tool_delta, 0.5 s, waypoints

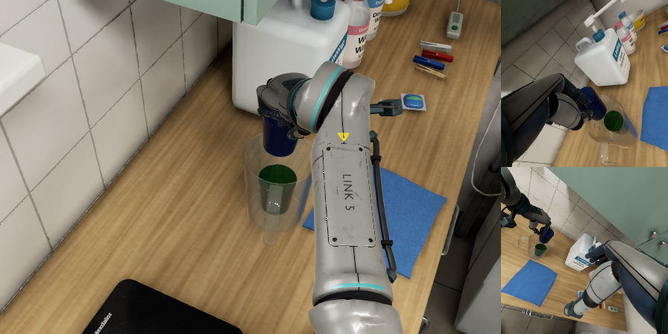R 340 381 648, 0 100 0, -81 0 59, 93, tips 15 -10 122, 21 103 119, 4 105 123, -13 105 119, -28 101 98. L 79 584 606, -5 98 18, 30 18 -94, 1, tips 15 -40 122, 23 -55 121, 6 -56 123, -8 -28 65, -17 -31 56. Camera 812, 2 74 67, 100 -3 0

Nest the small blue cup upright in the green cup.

R500500500 L502508570493506500499t501491496i500503499m500504498r500500499l501500501
